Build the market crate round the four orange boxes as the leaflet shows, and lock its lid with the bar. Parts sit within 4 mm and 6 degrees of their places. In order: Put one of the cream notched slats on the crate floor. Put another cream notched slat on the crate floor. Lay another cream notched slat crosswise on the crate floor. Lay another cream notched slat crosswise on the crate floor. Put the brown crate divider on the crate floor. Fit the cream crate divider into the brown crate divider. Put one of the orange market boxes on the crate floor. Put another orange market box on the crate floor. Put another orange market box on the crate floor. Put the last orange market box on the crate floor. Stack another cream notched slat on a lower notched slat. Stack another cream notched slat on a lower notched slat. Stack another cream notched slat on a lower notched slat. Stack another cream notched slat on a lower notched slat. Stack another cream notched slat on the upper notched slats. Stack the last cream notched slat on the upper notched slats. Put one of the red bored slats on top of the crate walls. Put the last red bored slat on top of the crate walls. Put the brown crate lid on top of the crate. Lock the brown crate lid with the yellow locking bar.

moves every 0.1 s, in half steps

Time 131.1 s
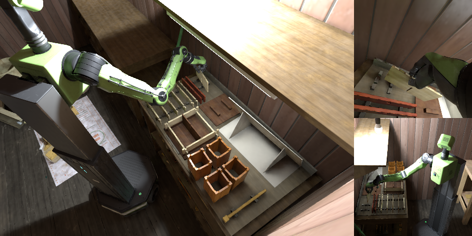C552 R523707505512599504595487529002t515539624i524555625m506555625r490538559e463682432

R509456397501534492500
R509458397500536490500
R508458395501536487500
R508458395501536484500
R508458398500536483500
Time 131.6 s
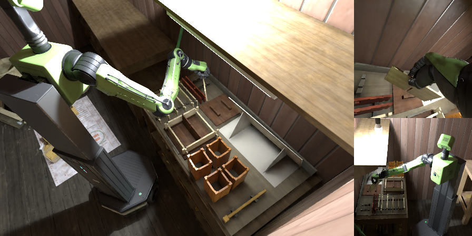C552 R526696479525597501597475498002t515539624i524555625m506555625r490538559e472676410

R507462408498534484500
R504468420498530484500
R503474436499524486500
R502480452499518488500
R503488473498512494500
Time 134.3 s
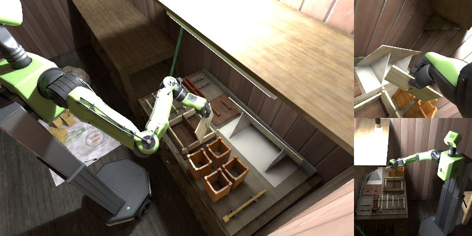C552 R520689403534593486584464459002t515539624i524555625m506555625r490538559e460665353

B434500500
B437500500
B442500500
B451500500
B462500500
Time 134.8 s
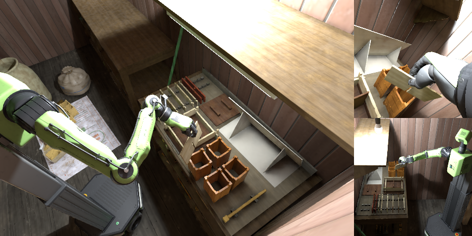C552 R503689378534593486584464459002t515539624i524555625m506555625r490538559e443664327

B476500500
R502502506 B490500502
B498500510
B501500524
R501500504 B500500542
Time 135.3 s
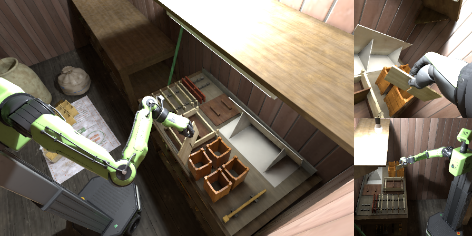C552 R501689382534593487585464463002t515539624i524555625m506555625r490538559e441664325

B500500556
R497496502 B500500567
B500500572
R501500504500498500500 B500500572
B500500566
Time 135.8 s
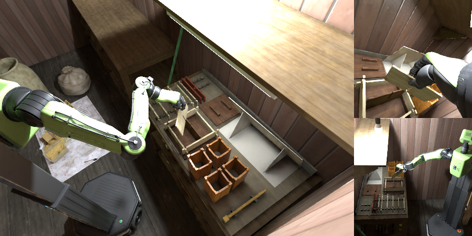C552 R491689423536593496592464485002t515539624i524555625m506555625r490538559e446665351

R499498498500500500500 B500500557
R498498497 B500500544
B500500527
R500500497 B500500511
R502500496
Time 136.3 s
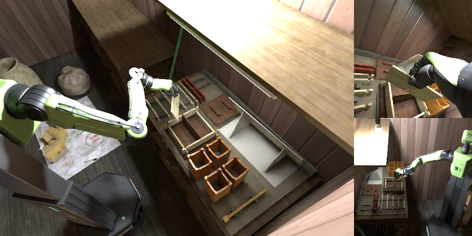C552 R483689440537593500593463495002t515539624i524555625m506555625r490538559e447665367

hold
hold
R498500501500500500500
hold
hold
hold
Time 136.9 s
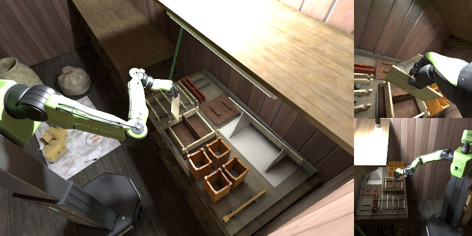C552 R483689440537593500593463494002t515539624i524555625m506555625r490538559e447664367

R500496500
R498490501e500490500
R498486501e500486500
hold
hold
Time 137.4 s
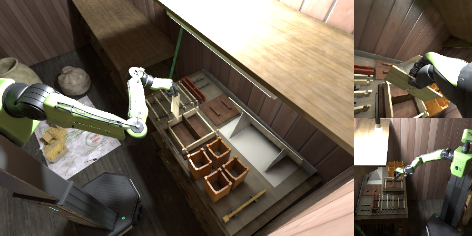C552 R483687440537593500593464494002t515539624i524555625m506555625r490538559e447663367

hold
hold
R502500499500502500500
R508502497501508502500
R517508493502516503500
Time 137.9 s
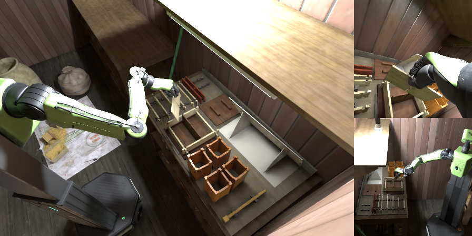C552 R485688439536593499593464491002t515539624i524555625m506555625r490538559e447663368

R525514490505524506500
R529516486503530508500
R533518484503534508500
R536518481503534508500
R536518481505534506500
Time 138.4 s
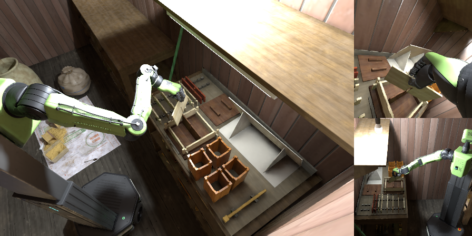C552 R493693435528596494589472464002t515539624i524555625m506555625r490538559e445666374

R538516480505536506500
R538516480503536508500
R536516479503534508500
R535516477505534506500
R534516475505534506500
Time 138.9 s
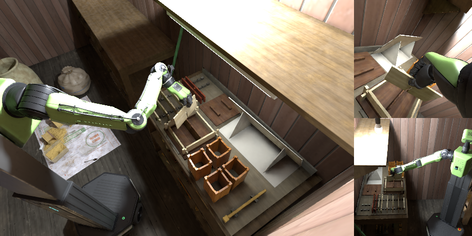C552 R502698430519598490575479437002t515539624i524555625m506555625r490538559e444666382

R532514476503534508500
R530514476503534508500
R522516476503532508500
R518516477503530508500
R515518479502524506500
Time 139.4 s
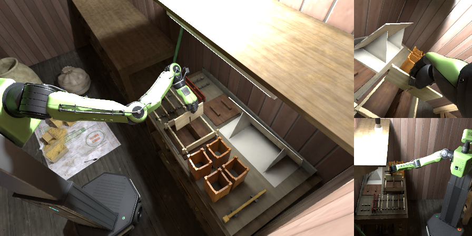C552 R508702424508599489555486418002t515539624i524555625m506555625r490538559e445662391

R511520485502518503500
R506514491501510502500
hold
hold
hold
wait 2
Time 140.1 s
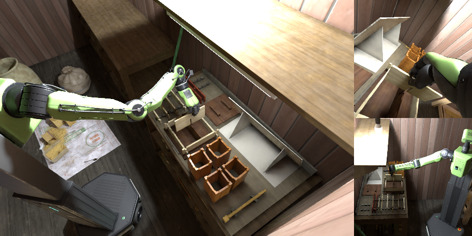C552 R509704423506599489550487414002t515539624i524555625m506555625r490538559e445661393

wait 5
R501500502
R501502502501500502500
hold
hold
R498504501
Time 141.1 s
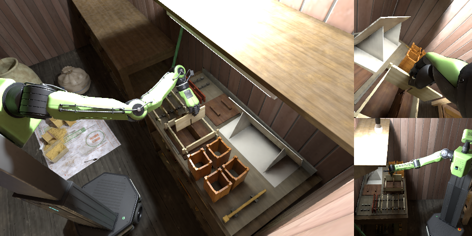C552 R509705423505599489550488414002t515539624i524555625m506555625r490538559e445661394

R498510501
R500518500
R500524500
R500530497501500502500
R500534497
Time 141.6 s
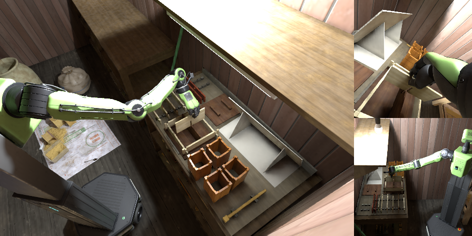C552 R509710423505599490550489414002t515539624i524555625m506555625r490538559e444662394

R500536497503500500500
R500536497
R499528498503500500500
R500520500
R500516500
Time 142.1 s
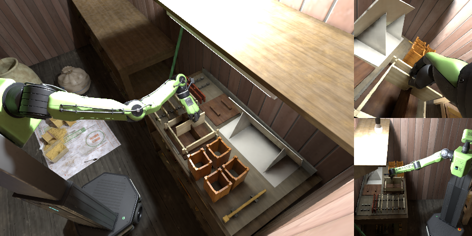C552 R510718422504600492550491414002t515539624i524555625m506555625r490538559e442664395

R500516500501500502500
R500522500503500500500
R502526499503500500500
R500530497504500502500
R500530500
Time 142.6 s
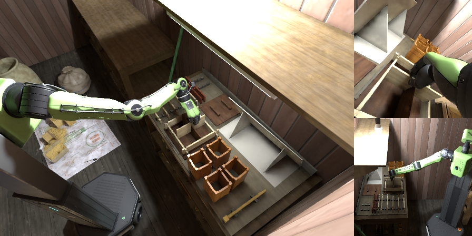C552 R510724422503600494550493414002t515539624i524555625m506555625r490538559e441665397

R498530501504500502500
R500528500504500502500
R500516500
hold
hold
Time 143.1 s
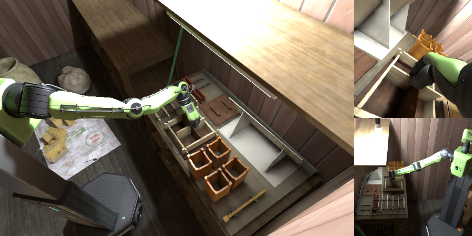C552 R510730422502600496550496414002t515539624i524555625m506555625r490538559e440665399

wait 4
Rt501506498i499497499m500497499
R500498500t499500500i500499500m500499500
Rt500498500i500502500m500502500
R500494500t500498500i500503500m500503500
R500480500497500500500t500497500i500504500m500504500
R500462503496498501500t500496500i500505500m500504500r500500502
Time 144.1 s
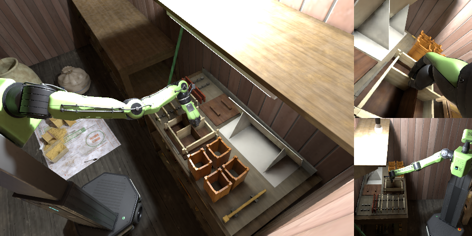C552 R510727422502600495550495414009t514535625i524559626m506559626r490538559e441665398

R496444518496492501500r500501504
R492436533497484502500i500502500r500501505
R487442547500476503500r500502504
R484450553502472503500r500501503
R486460549502474503500r500501502
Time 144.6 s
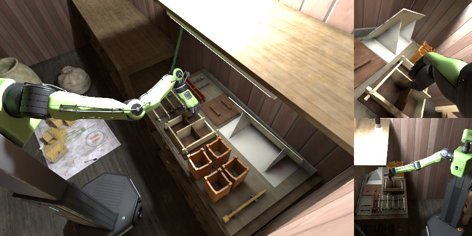C552 R507713432501600495565495424014t514533625i524561626m506561626r490540565e442664397

R489470540502480503500
R494484522
hold
R501500502500500500500
hold
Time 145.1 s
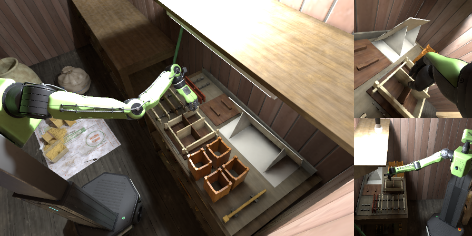C552 R506710436500600496570497429014t514533625i524561626m506561626r490540566e442664398

B500500499
B498500491
B495500476
R500498497 B491500458
R501498492 B488501444
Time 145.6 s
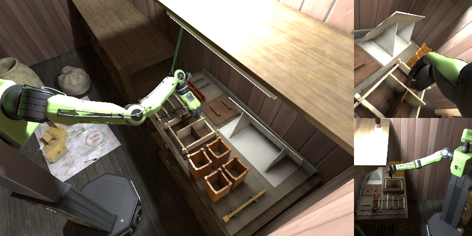C552 R511710420500600495564497423014t514533625i524561626m506561626r490540566e443664389

B485501434
B484501429
R500500500 B484501429
B485501433
B487501443
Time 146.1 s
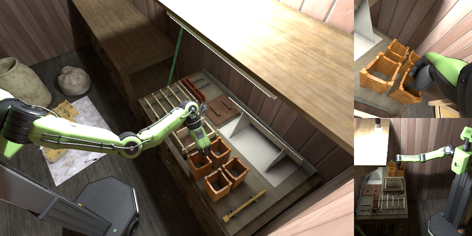C552 R517710365499600496543497410014t514533625i524561626m506561626r490540566e444664353

B491500456
R498498504 B494500473
hold
R499500508
hold
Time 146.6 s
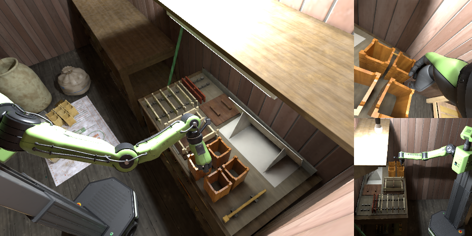C552 R517710351499600496537497407014t514533625i524561626m506561626r490540566e442664340

hold
hold
hold
hold
hold
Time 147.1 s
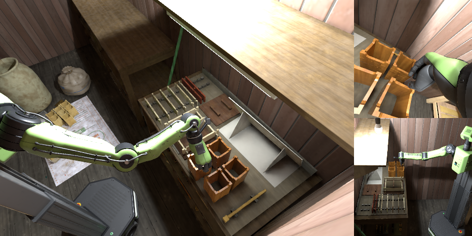C552 R517710351499600496538497407014t514533625i524561626m506561626r490540566e442664340

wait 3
Rt501498500i500502500m500502500
hold
hold
Rt500499500
hold
hold
R502510506502496499500
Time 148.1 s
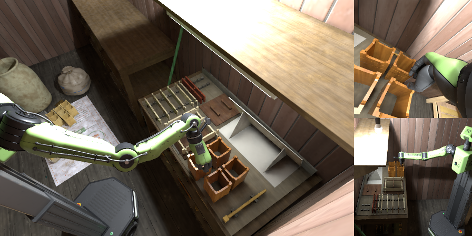C552 R517710351499600496538497407018t515530625i524563626m506563626r490540566e442664340

R503522510503494500500
R502528513503492500500
R504526512503492500500
R503528508502494499500
R501530502503496498500
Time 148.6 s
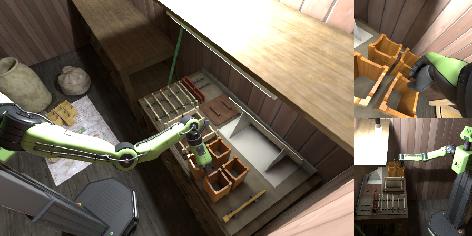C552 R518717354499600499543499410018t515530625i524563626m506563626r490540566e441666342

R500532500
R498530501502500499500
R498524501502500499500
R500518500502500499500
R500510500
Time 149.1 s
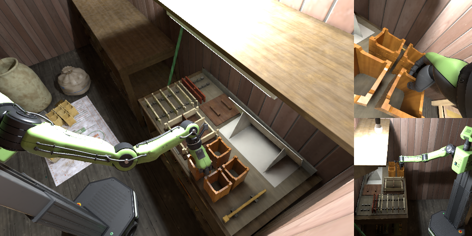C552 R518723354500600500544500410018t515530625i524563626m506563626r490540566e440667343

hold
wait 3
Rt500506500i500494500m500494500
hold
Ri500494500m500494500
Rt500505500i500494500m500494500
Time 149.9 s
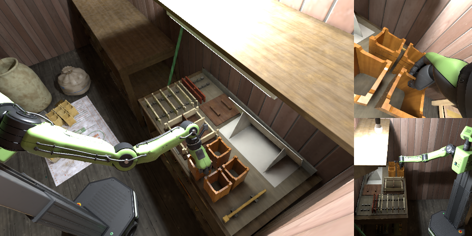C552 R517724354500600500544500410007t515536625i524558626m506558626r490540566e440667343

Rt500505500i500494500m500499500
Rt500502499i499498499m500498499
Rt501513495i498494497m499493496r500500499
Rt502524489i497488494m499487493r500500497
Rt504531485i497485493m499484491
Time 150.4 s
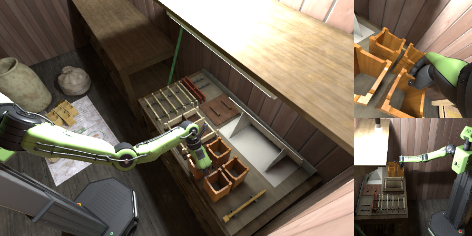C552 R518724354500600500544500410003t515538624i524556625m506556626r490540564e440668343

Rt504529486r500500497
Rt503529486i496485494m497485492r500500497
hold
Rt503529486r500501497
hold
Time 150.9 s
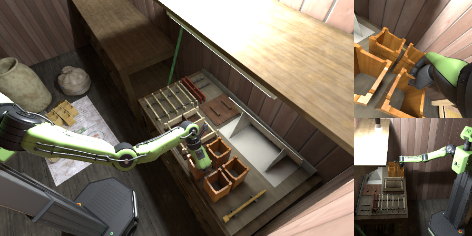C552 R517724354500600500544500410002t516538624i523555626m509555625r490541559e440668343

Rr500501497
hold
hold
R500496500m496485492r500501499
hold
hold
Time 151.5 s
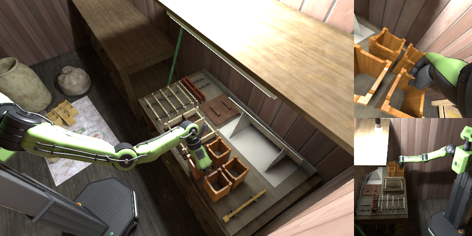C552 R518724354500600500544500410002t516538624i523555626m510555625r490542557e440668343

Rm495484492r500501499
hold
Rt504530486r500497501
Rm496487493
Ri498486494
Rr500498502
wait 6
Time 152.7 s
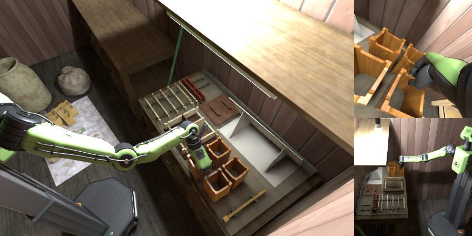C552 R518723354500600500544500410002t516538624i524555625m509555625r490538559e440667343

R501482502499500498500
R500462503497500500500
R498444501496500501500
R498432501496500501500
R500418503494496502500
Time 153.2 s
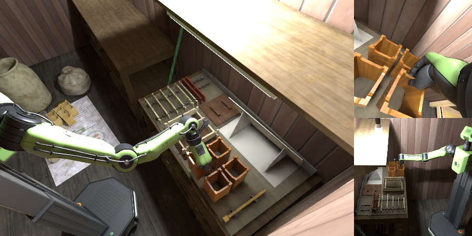C552 R517714354500600497544498410002t516538624i524555625m509555625r490538559e441666341

R498408504494490502500
R497402507494486499500
R497402510495486496500
R498408511497484492500
R500418510496484491500
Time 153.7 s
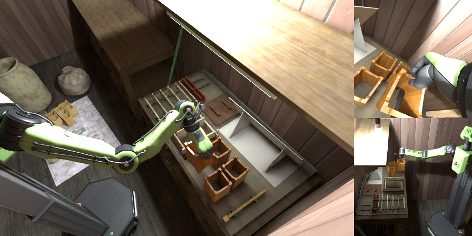C552 R517690356504600493553492416002t516538624i524555625m509555625r490538559e444660336

R499432508496486491500
R499446506499490491500
R500470503498494494500
hold
hold
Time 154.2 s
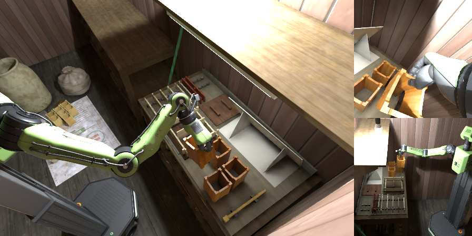C552 R518679356511599491559486421002t516538624i524555625m509555625r490538559e445658333

hold
hold
hold
hold
B501500504
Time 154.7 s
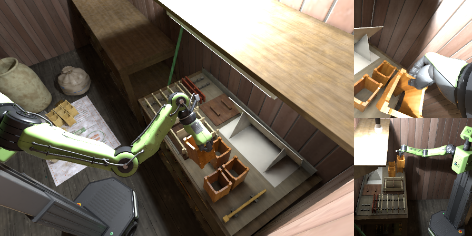C552 R518679356511599491559486421002t516538624i524555625m509555625r490538559e445658333

B504500516
B509500535
R499498508 B513501553
R498500511500500500500 B517501565
B518501570
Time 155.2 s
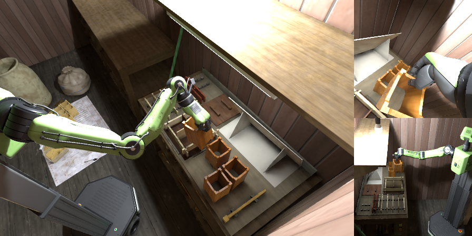C552 R517679386512599493569487429002t516538624i524555625m509555625r490538559e449658353

R497498502 B518501570
R497496500 B516501564
B513501552
R499496498 B509500536
R500496497 B505500517
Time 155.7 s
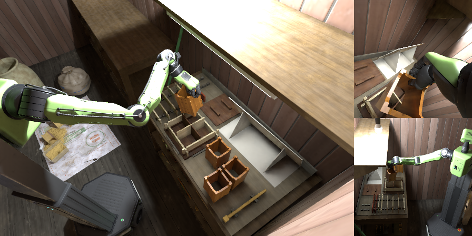C552 R509679431513599495582486445002t516538624i524555625m509555625r490538559e449658385

R501496494
R503496493
hold
hold
hold
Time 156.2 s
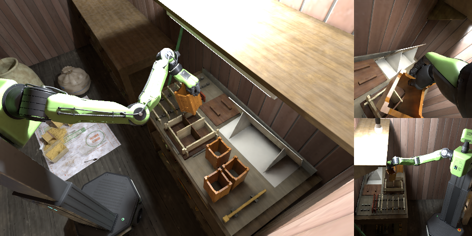C552 R509679432513599495582486445002t516538624i524555625m509555625r490538559e449658386

hold
hold
hold
R499500498
R498506501e500508500
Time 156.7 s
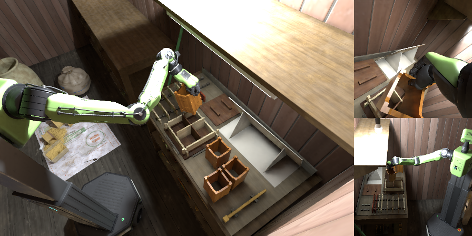C552 R509679432513599495582486445002t516538624i524555625m509555625r490538559e449658386

R498510501e500512500
hold
R500500500
hold
hold
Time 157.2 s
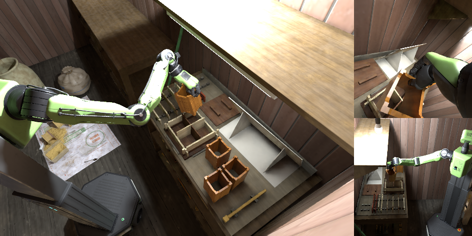C552 R510680432513599495582486445002t516538624i524555625m509555625r490538559e449660386

R502506499504508505500
R506516498506518508500
R512522499510526510500
R512522499511530512500
R513522498512532513500
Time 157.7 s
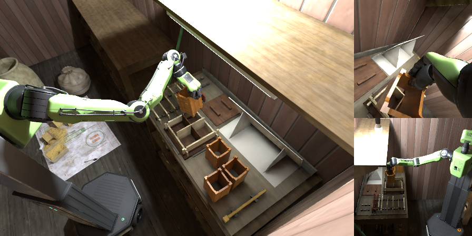C552 R511685432506600499573495432002t516538624i524555625m509555625r490538559e448658391

R515524497513532511500
R519526499513532508500
R520528500513528508500
R518528501512524506500
R516526501510518503500
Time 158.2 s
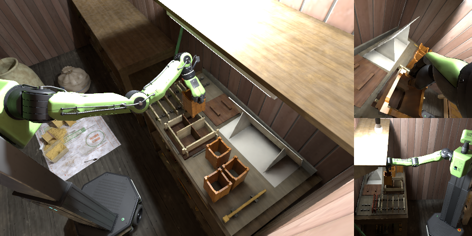C552 R516692432498600510552509415002t516538624i524555625m509555625r490538559e448653399

R507516500506510501500
hold
R500498500
hold
hold
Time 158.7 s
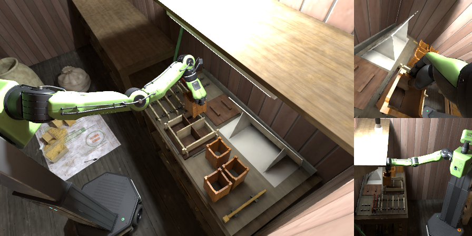C552 R517694432498599512548511413002t516538624i524555625m509555625r490538559e448652401

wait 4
R498498501
hold
hold
hold
R495496504
R492496506501500502500
R493496507
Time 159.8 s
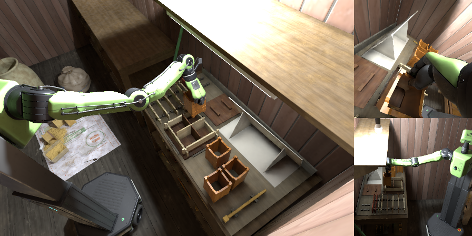C552 R516694433498599512548512413002t516538624i524555625m509555625r490538559e448652401

R495496504501500502500
R496500495500500503500
R495504486495500504500
R496506481494500502500
R494506482494500502500
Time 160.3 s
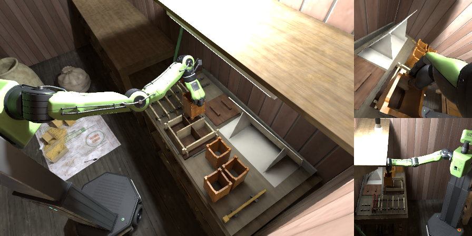C552 R515695430496600509548509413002t516538624i524555625m509555625r490538559e448652400

R497512490
R499518496
R498518497498500501500
R496510495
R497506492498500501500
